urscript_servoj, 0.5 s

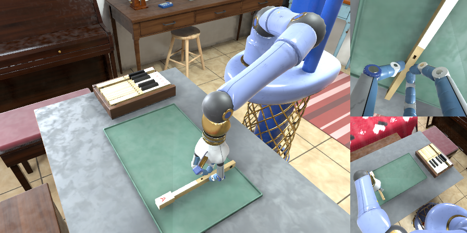R joints -62 70 -58 72 59 68 92, 549 310 47, 0 0 -100, -1 -100 0, 5, tips 0 -15 145, 6 7 143, -4 7 143. Torso joints 543. Base. Camera 878 666 675, -39 -65 -65, -86 52 0
servoj([-1.0773, 1.2262, -1.0187, 1.2535, 1.0382, 1.1939, 1.6039])
rq_move(245)
set_thumb([0.000, -0.015, 0.145])
set_index([0.006, 0.007, 0.143])
set_middle([-0.004, 0.007, 0.143])
set_torso([0.543])
set_base([0.000, 0.000, 0.0000])

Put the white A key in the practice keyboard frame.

servoj([-1.1018, 1.1447, -1.0953, 1.2364, 0.9909, 1.2974, 1.6286])
rq_move(198)
set_thumb([0.000, 0.016, 0.124])
set_index([-0.024, -0.013, 0.114])
set_middle([0.026, -0.014, 0.112])
set_torso([0.544])
set_base([0.000, 0.000, -0.0001])
